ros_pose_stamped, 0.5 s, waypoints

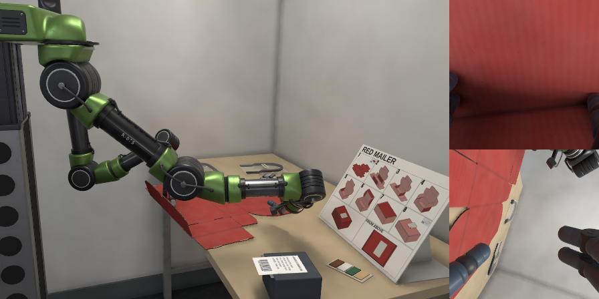R 652 -213 122, -24 96 -12, -40 1 91, 66, tips 0 -42 142, 12 41 143, -12 41 143. L 387 36 17, 0 0 -100, -8 -100 0, 126, tips 0 75 146, 12 -74 147, -12 -74 147. Base. Camera 104 -1275 553, 34 91 -24, 94 -35 2
right_pose: {position: {x: 0.6522, y: -0.2127, z: 0.1219}, orientation: {x: -0.237, y: 0.709, z: 0.663, w: 0.052}}
right_gripper: {position: 0.0662}
right_thumb: {thumb_x: 0.0000, thumb_y: -0.0423, thumb_z: 0.1417}
right_index: {index_x: 0.0115, index_y: 0.0410, index_z: 0.1426}
right_middle: {middle_x: -0.0115, middle_y: 0.0410, middle_z: 0.1425}
left_pose: {position: {x: 0.3870, y: 0.0356, z: 0.0171}, orientation: {x: 0.999, y: -0.039, z: -0.002, w: 0.000}}
left_gripper: {position: 0.1261}
left_thumb: {thumb_x: 0.0000, thumb_y: 0.0752, thumb_z: 0.1462}
left_index: {index_x: 0.0115, index_y: -0.0739, index_z: 0.1466}
left_middle: {middle_x: -0.0115, middle_y: -0.0737, middle_z: 0.1468}
base: {forward: 0.0000, left: 0.0000, turn_left: 0.000}

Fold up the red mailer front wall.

right_pose: {position: {x: 0.6522, y: -0.2124, z: 0.1035}, orientation: {x: -0.237, y: 0.710, z: 0.661, w: 0.051}}
right_gripper: {position: 0.0652}
right_thumb: {thumb_x: 0.0000, thumb_y: -0.0417, thumb_z: 0.1409}
right_index: {index_x: 0.0115, index_y: 0.0407, index_z: 0.1426}
right_middle: {middle_x: -0.0115, middle_y: 0.0404, middle_z: 0.1424}
left_pose: {position: {x: 0.3868, y: 0.0356, z: 0.0158}, orientation: {x: 0.999, y: -0.046, z: -0.004, w: 0.004}}
left_gripper: {position: 0.1255}
left_thumb: {thumb_x: 0.0000, thumb_y: 0.0753, thumb_z: 0.1458}
left_index: {index_x: 0.0115, index_y: -0.0723, index_z: 0.1473}
left_middle: {middle_x: -0.0115, middle_y: -0.0730, middle_z: 0.1474}
base: {forward: 0.0002, left: -0.0001, turn_left: 0.000}
